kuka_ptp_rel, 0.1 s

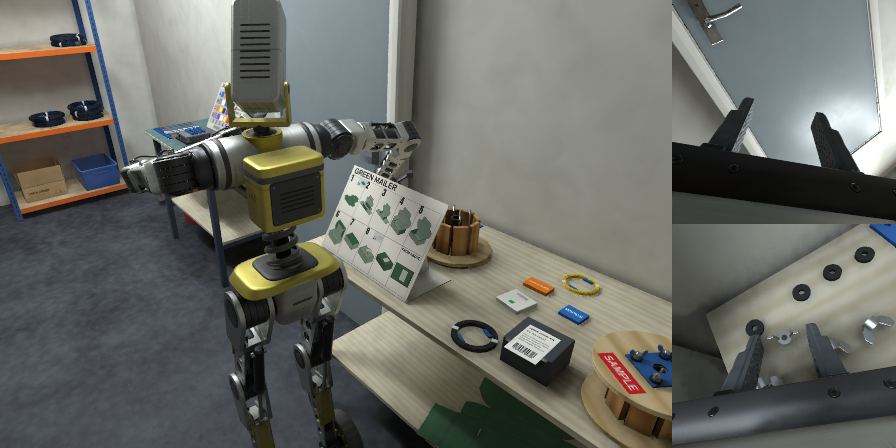R joints 20 82 -68 76 39 -63 -48, 221 -717 819, -21 -71 -67, -96 28 0, 47. L joints 72 10 -79 114 3 -42 34, 405 -205 1205, 50 -87 0, 71 41 57, 62. Torso joints 473. Base. Camera -1032 486 1620, 74 -49 -46, -56 -83 -2

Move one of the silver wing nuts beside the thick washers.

R: GRIP(43.7)
